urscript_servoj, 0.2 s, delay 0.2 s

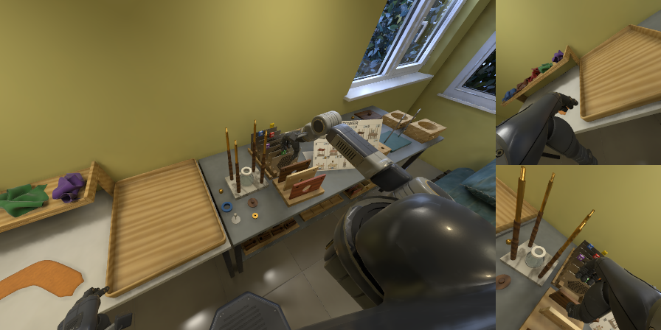R joints 79 72 -78 85 70 -63 1, 523 -443 292, -1 0 -100, 100 3 -1, 50, tips 15 17 124, 21 82 125, 4 83 125, -13 83 122, -27 86 109. L joints 69 -40 -16 133 21 -62 -48, 297 295 175, 12 4 -99, -95 -28 -13, 96, tips 15 12 123, 21 -106 124, 4 -106 125, -13 -107 122, -28 -104 102. Torso joints 682. Base. Head -26 46. Camera 105 -37 785, 63 -30 -72, -44 -90 0
servoj([1.3731, 1.2497, -1.3600, 1.4819, 1.2172, -1.1019, 0.0170]) # right
rq_move(122) # right
set_thumb([0.015, 0.017, 0.124]) # right
set_index([0.021, 0.082, 0.125]) # right
set_middle([0.004, 0.083, 0.125]) # right
set_ring([-0.013, 0.083, 0.122]) # right
set_little([-0.027, 0.086, 0.109]) # right
servoj([1.2113, -0.6945, -0.2801, 2.3209, 0.3748, -1.0794, -0.8396]) # left
rq_move(0) # left
set_thumb([0.015, 0.012, 0.123]) # left
set_index([0.021, -0.106, 0.124]) # left
set_middle([0.004, -0.106, 0.125]) # left
set_ring([-0.013, -0.107, 0.122]) # left
set_little([-0.028, -0.104, 0.102]) # left
set_torso([0.682])
set_base([0.000, 0.000, 0.0000])
set_head([-0.4502, 0.7984])

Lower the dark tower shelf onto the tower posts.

servoj([1.2910, 1.1717, -1.3526, 1.1284, 1.2428, -0.9450, -0.2026]) # right
rq_move(173) # right
set_thumb([0.015, 0.025, 0.124]) # right
set_index([0.021, 0.069, 0.125]) # right
set_middle([0.004, 0.071, 0.125]) # right
set_ring([-0.013, 0.071, 0.122]) # right
set_little([-0.027, 0.071, 0.109]) # right
servoj([1.2116, -0.6932, -0.2794, 2.3218, 0.3754, -1.0813, -0.8391]) # left
set_base([0.000, 0.000, -0.0001])
set_head([-0.4492, 0.7983])
